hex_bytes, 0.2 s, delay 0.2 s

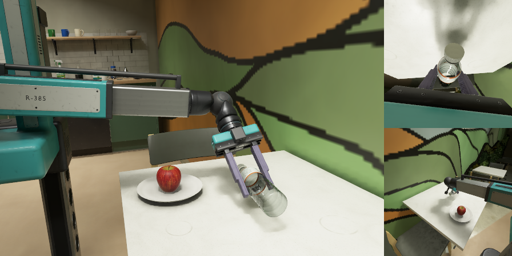R 152 318 676, 27 71 -65, 96 -19 20, 57. Camera 1118, -1 23 97, 100 4 0

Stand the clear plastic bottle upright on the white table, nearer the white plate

7D77FA7E877886187694F
